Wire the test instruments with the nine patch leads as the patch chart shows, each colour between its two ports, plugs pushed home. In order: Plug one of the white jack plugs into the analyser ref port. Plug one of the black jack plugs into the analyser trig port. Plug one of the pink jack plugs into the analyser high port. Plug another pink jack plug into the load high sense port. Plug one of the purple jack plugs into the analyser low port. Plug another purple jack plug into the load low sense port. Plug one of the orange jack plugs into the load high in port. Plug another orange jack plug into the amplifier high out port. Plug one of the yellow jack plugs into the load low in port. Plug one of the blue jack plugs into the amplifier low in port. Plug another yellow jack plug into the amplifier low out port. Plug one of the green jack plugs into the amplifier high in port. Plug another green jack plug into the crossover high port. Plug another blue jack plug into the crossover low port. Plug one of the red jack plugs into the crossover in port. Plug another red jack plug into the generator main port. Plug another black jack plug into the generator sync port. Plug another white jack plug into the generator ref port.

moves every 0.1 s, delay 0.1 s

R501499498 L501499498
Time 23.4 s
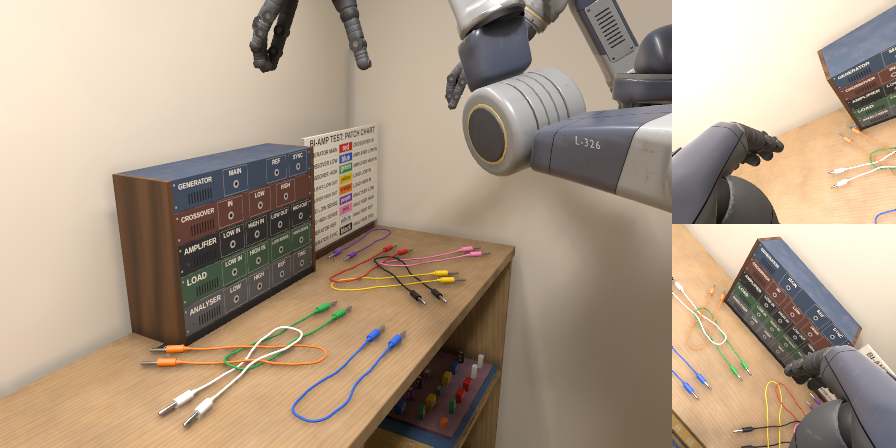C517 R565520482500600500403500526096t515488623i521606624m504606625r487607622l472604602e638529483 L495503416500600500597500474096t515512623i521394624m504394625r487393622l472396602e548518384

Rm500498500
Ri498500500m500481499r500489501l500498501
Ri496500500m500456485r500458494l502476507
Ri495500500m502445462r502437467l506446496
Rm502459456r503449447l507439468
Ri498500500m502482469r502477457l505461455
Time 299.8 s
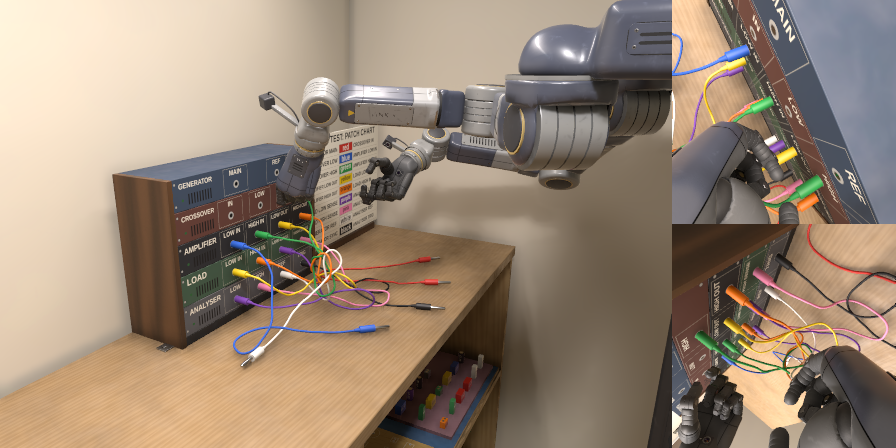C517 R516564533437475427471595493012t517528607i517566608m507544574r490541566l479539559e633563562 L480564524505547588548422539011t517471607i517434608m507456574r490460566l479461560e570524492

L509498485499515509500
L510503484500515509500
L511506483500515509500
L511506483499515510500
L510506483499515510500
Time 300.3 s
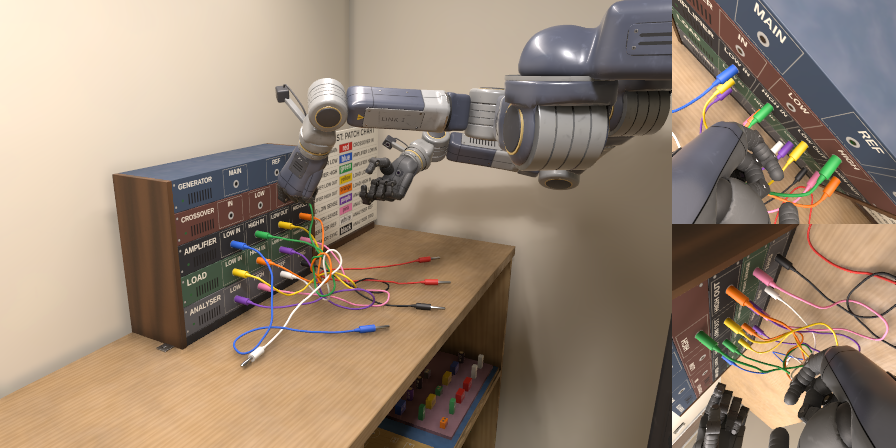C517 R516564533437475427471595493012t517528607i517566608m507544574r490541566l479539559e633563562 L485564517519550584569432525011t517471607i517434608m507456574r490460566l479461560e571526492

L510506483499515509500
L511507483499515509500
L511506484499515509500
L511506484499515509500e497510499
L511506484500515509500e496509499
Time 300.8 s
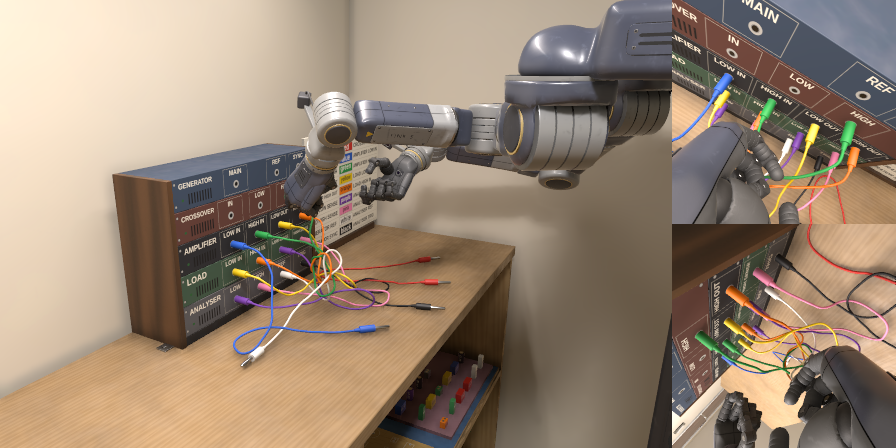C517 R516564533437475427471595493012t517528607i517566608m507544574r490541566l479539559e633563562 L492568507534558574585448501011t517471607i517434608m507456574r490460566l479461560e571533491

L511506484500515509500e494511498
L511507483499515509500e494512498
L511507484499515509500
L511506484499515509500
L512506484499515509500
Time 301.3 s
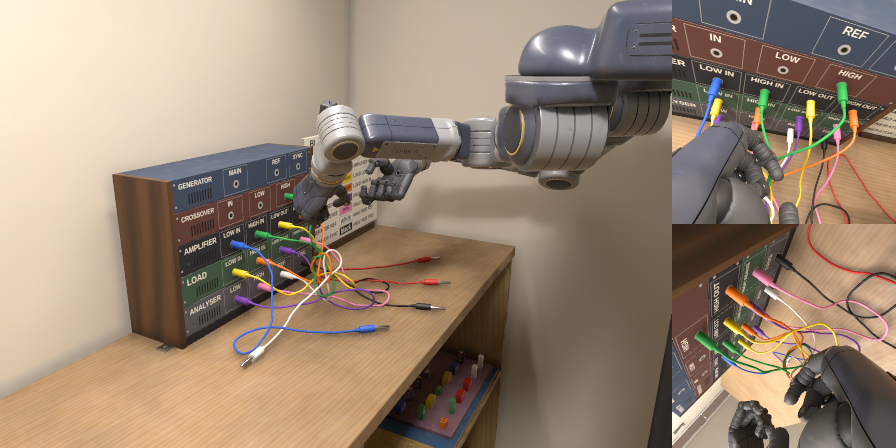C517 R516564533437475427471595493012t517528607i517566608m507544574r490541566l479539559e633563562 L498572499543566562590464476011t517471607i517434608m507456574r490460566l479461560e569539490

L512506484499515509500
L511506484499515509500
L511507485499516509500
L510509486500515509500
L509512488500515509500
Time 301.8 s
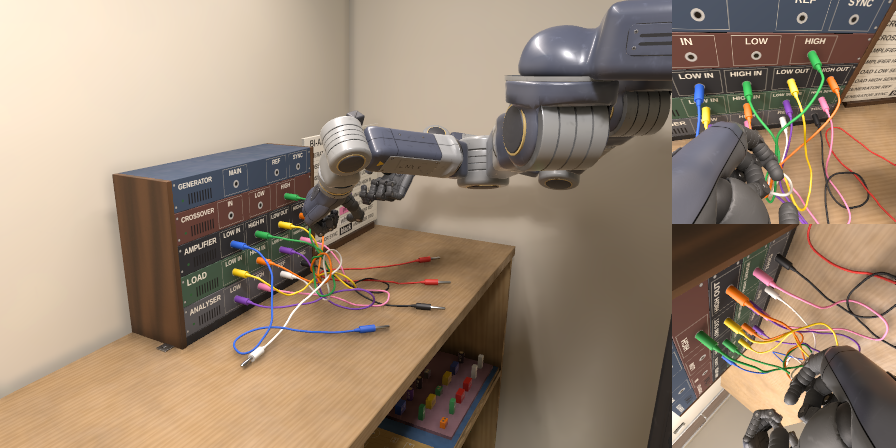C517 R516564533437475427471595493012t517528607i517566608m507544574r490541566l479539559e633563562 L505576490546575547585479451011t517471607i517434608m507456574r490460566l479461560e567548488

L508514490499515509500e498514494
L507516491499515509500
L507517491499515509500
L507517491499515509500
L506518492500515509500
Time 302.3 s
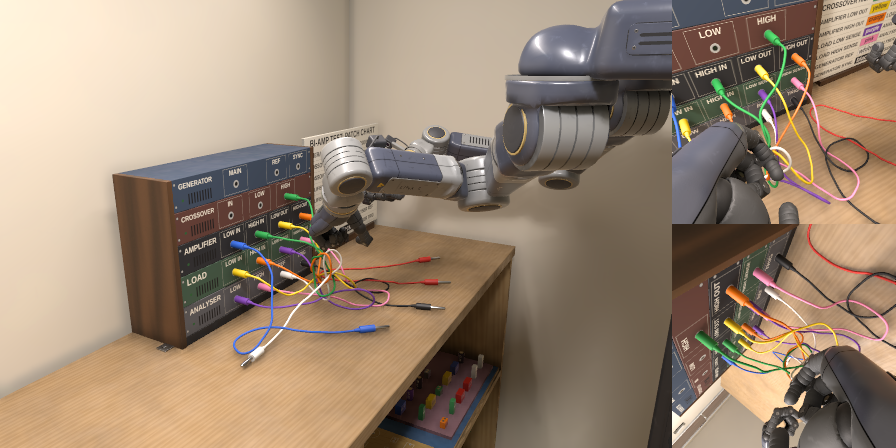C517 R516564533437475427471595493012t517528607i517566608m507544574r490541566l479539559e633563562 L509585484543584533570492429011t517471607i517434608m507456574r490460566l479461560e566557484

L505520492500515508500e500514492
L499527493500516506500e493514491
L492534494500517504500e486518487
L487540494500517502500e480519485
L485541495500516500500
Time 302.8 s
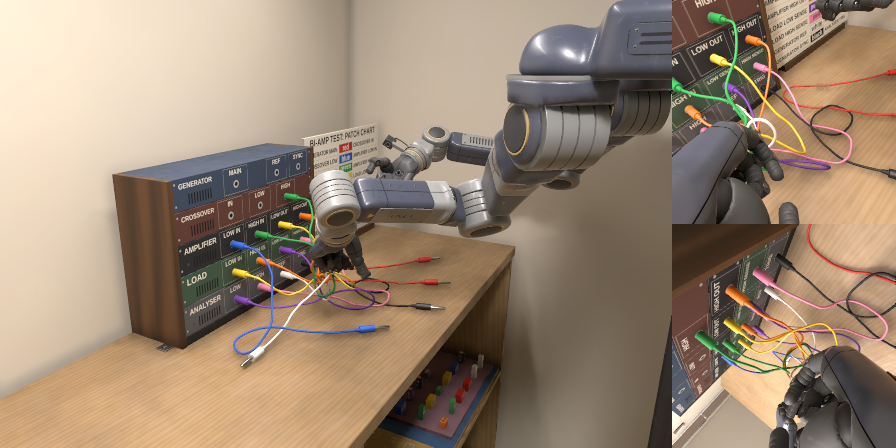C517 R516564533437475427471595493012t517528607i517566608m507544574r490541566l479539559e633563562 L509599480540590519545499411011t517471607i517434608m507456574r490460566l479461560e564567478

L487533496500512500500
L491523497500508501500
L496512498500504501500
hold
hold
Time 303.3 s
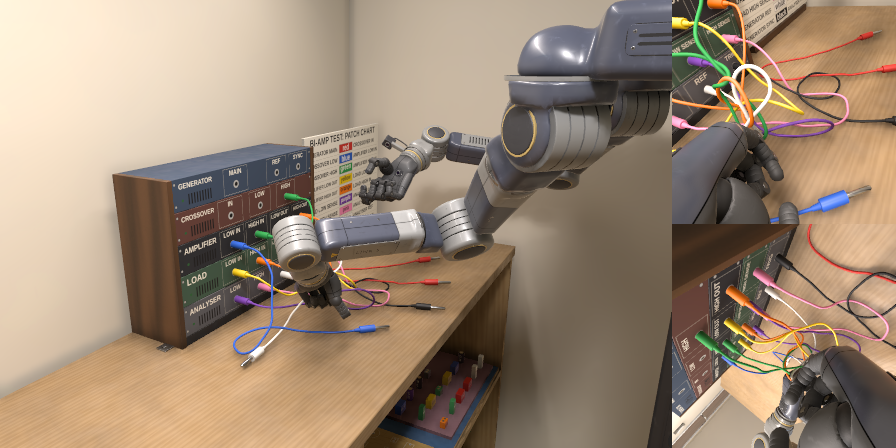C517 R516564533437475427471595493012t517528607i517566608m507544574r490541566l479539559e633563562 L503615478543590511525499403011t517471607i517434608m507456574r490460566l479461560e556573471

L501499499500500500500
L502500499
L507505500
L514510501501501500500
L520514502501502500500
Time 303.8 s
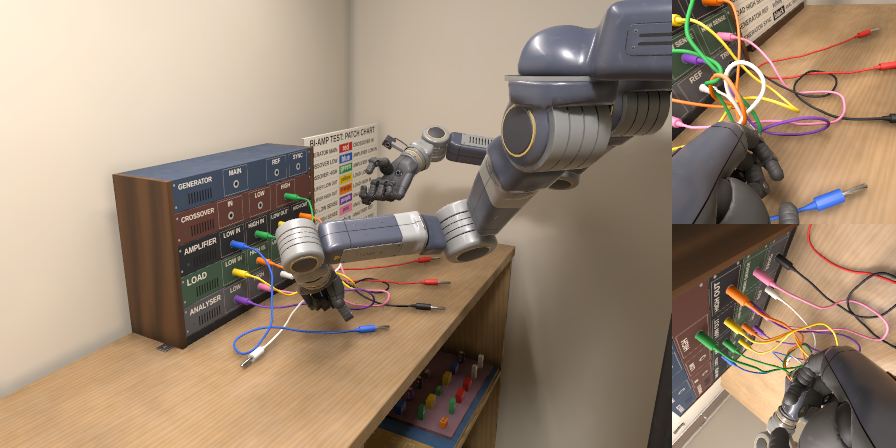C517 R516564533437475427471595493012t517528607i517566608m507544574r490541566l479539559e633563562 L505617479543590510525499403011t517471607i517434608m507456574r490460566l479461560e557574471

L522517502
L517517501500501501500e516503498
L509515500
L504512499
L501510499
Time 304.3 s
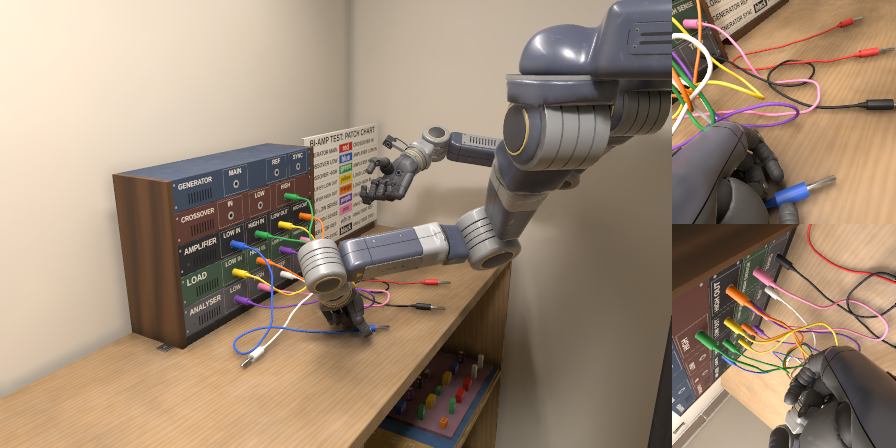C517 R516564533437475427471595493012t517528607i517566608m507544574r490541566l479539559e633563562 L514626480543590510523500403011t517471607i517434608m507456574r490460566l479461560e566577470

hold
L501501499
Lt500496500i501504500
Li501505500
L500501499t500496500
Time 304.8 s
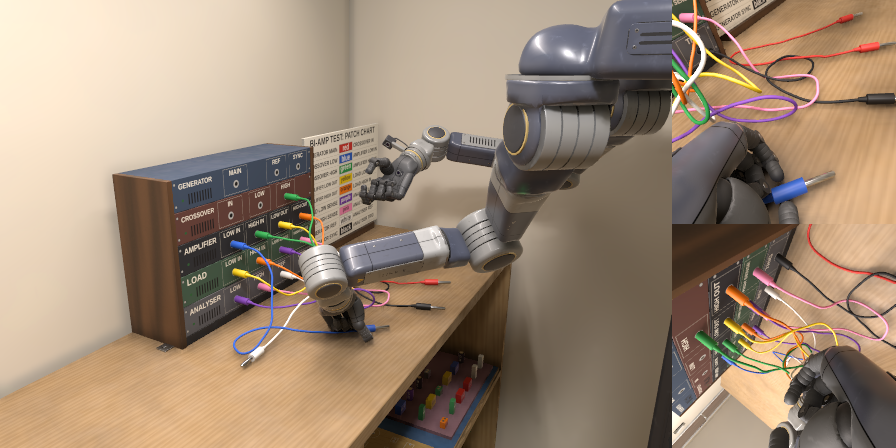C517 R516564533437475427471595493012t517528607i517566608m507544574r490541566l479539559e633563562 L514628480543590510523500403009t518470606i518436608m507456574r490460566l479461560e567577469

Li500505500
Lt499498500i500505500
Lt499498500
Lt500499499i501502499
Lt501492495i502508495m500500497r500500497l500500498
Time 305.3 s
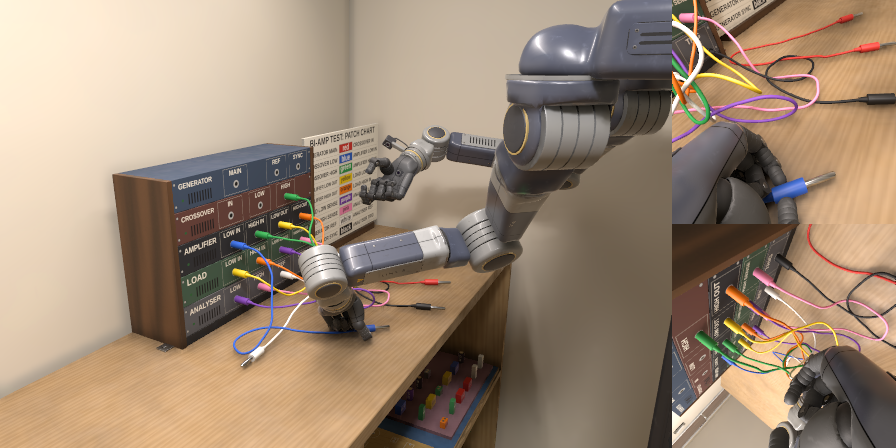C517 R516564533437475427471595493012t517528607i517566608m507544574r490541566l479539559e633563562 L514628480543590510523500403003t518467606i518441608m507456574r490460566l479461560e567577469

Lt501486492i503513492
Lm500500497r500500497l501500497
Lt501490496i502510496m500500497r500500497
Lt500494498i501507498m500500497r500500497l501499497
Lm500500497r500500497
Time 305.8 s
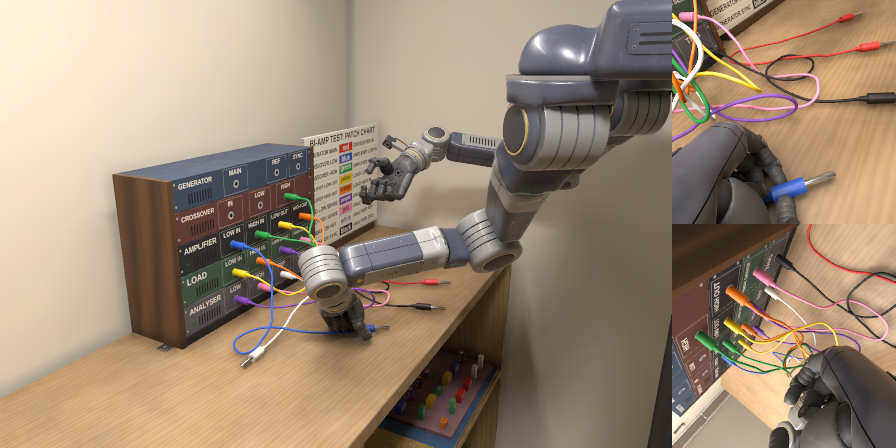C517 R516564533437475427471595493012t517528607i517566608m507544574r490541566l479539559e633563562 L514628480543590510523500403001t518466605i519443607m507456570r490460562l479461557e567577469

Lt501491496i501509496m500500497r500500497l500500498
Lt501489495i502510495m500500497r500500497l500500498
L500499499t501487493i502512493m500500497l500500498
L500489498t502485492i503514492m500500497r500499498l500499498
L499476498501499499500t501486492i501513492m500500497l500499498
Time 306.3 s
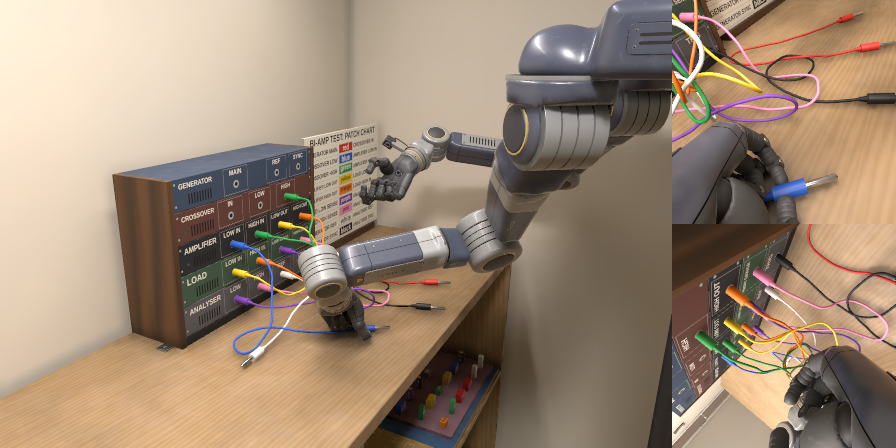C517 R516564533437475427471595493012t517528607i517566608m507544574r490541566l479539559e633563562 L514627480543590510523500403001t518466606i521443607m507456565r491460558l479460553e567577469

L499467499500495497500t502491495i500509495r499499498
L499463499499491495500t501493497i500506497m500499498r499499499l500499499e494485514
L502468498498488492500e495483515
L504474499498486491500m500499500r500498500e498482515
L504477499498485491500t501493496e498475518
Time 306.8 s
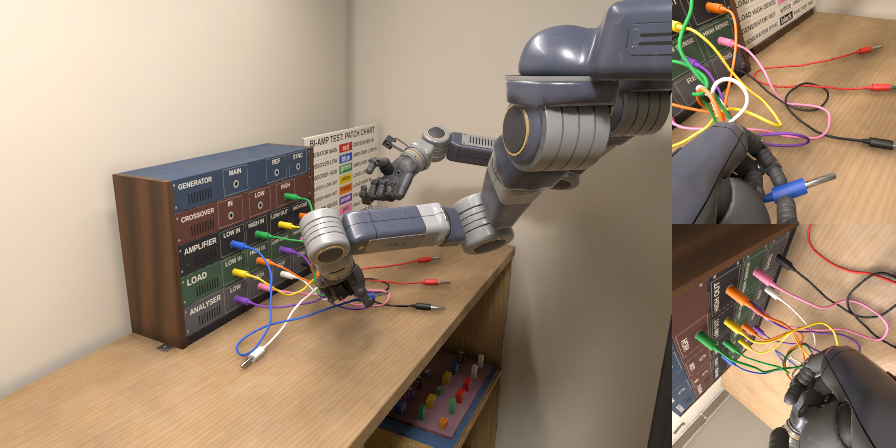C517 R516564533437475427471595493012t517528607i517566608m507544574r490541566l479539559e633563562 L514610479549586516537495407002t518466606i518443608m507455562r490459556l478459551e565571474

L505477499498484491500r500498499e497469520
L505477499498485491500e498471517
L505477499498485491500e499476513
L504477499498485491500e500477511
L502477500498485491500e499473512
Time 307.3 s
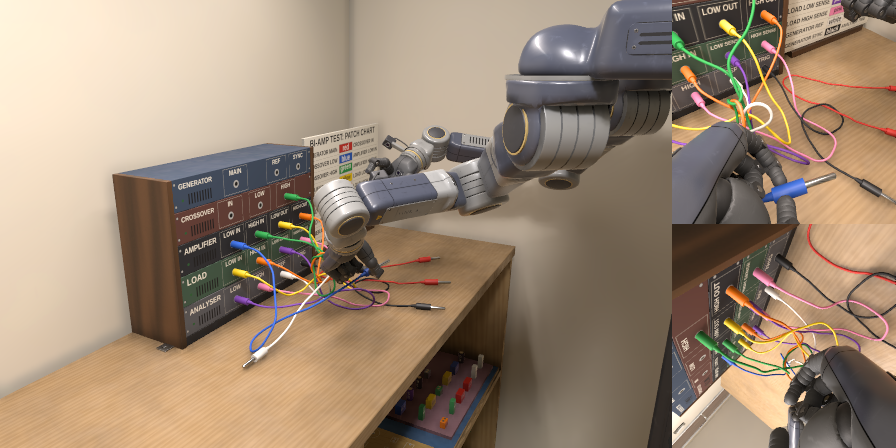C517 R516564533437475427471595493012t517528607i517566608m507544574r490541566l479539559e633563562 L516598480556578527560485421002t518466606i518443608m507455563r490457556l478458551e564557484

L498477501499485491500e494467512
L496478501499485491500e494464512
L496477501498485491500e495463509
L496477501498485491500e498462508
L496477501498485491500e498461505
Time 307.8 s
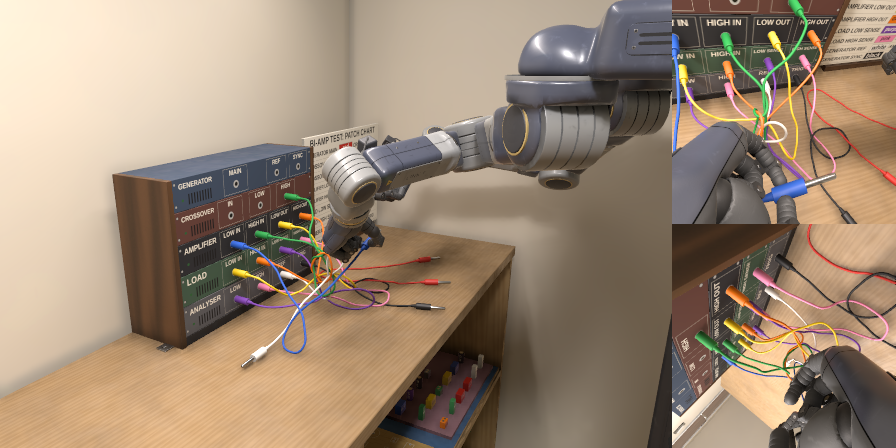C517 R516564533437475427471595493012t517528607i517566608m507544574r490541566l479539559e633563562 L515584482558569544578469445002t518466606i518443608m507455563r490457556l478458551e563539490

L496477501498485491500e501459504
L496477501498485491500e504460502
L496478501498485491500e506461500
L493479503498485492500e507462497
L491481505498485492500e509472497
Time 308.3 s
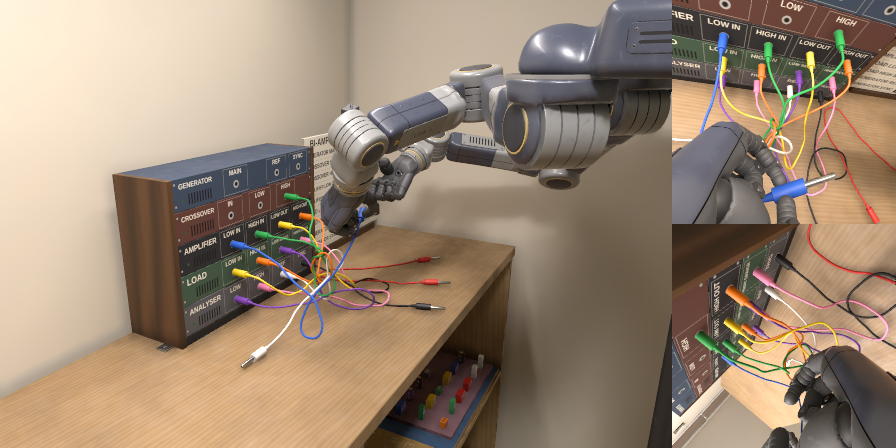C517 R516564533437475427471595493012t517528607i517566608m507544574r490541566l479539559e633563562 L512571484554560558584454471002t518466606i518443608m507455563r490457556l478458551e563516491

L489482507498485491500e508485498
L487484508498485491500e507497500
L486485508498485491500e506504501
L486486508498485491500t502491496i502508496e505503501
L486488509498485491500t502492496e504502501
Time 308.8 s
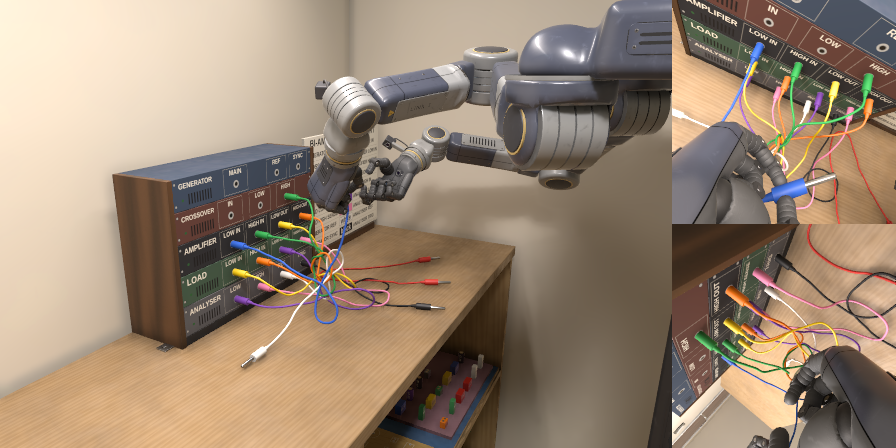C517 R516564533437475427471595493012t517528607i517566608m507544574r490541566l479539559e633563562 L505562489545555571579439497002t518466606i518443608m507455563r490457556l478458551e568509490

L485491510498485491500t501493497i501507497e500501500
L483496510498484491500t501493497
L482500510499484492500
L482503510499484492500i501507496
L483505511498484491500
